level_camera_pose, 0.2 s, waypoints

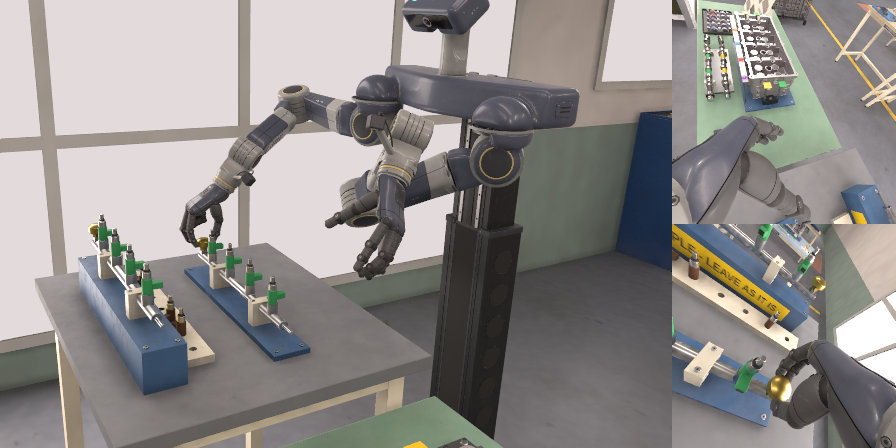R -301 555 1552, 0 100 0, -90 0 -44, 28, tips 13 25 124, 24 68 125, 7 68 125, -10 41 57, -21 41 51. L 33 374 1057, -73 68 -9, -44 -36 82, 96, tips 15 12 123, 21 -106 124, 4 -106 125, -13 -107 122, -28 -104 102. Base. Camera 647, 1 31 95, 100 -4 0
R425639638500600500410500456028t500500500i500500500m500500500r500500500l500500500 L508594514427568491456464582096t500500500i500500500m500500500r500500500l500500500 B500500500

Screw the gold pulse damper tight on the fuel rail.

R425639638501600500400501494013t504524493i498488497m499489496r500502499l500501499
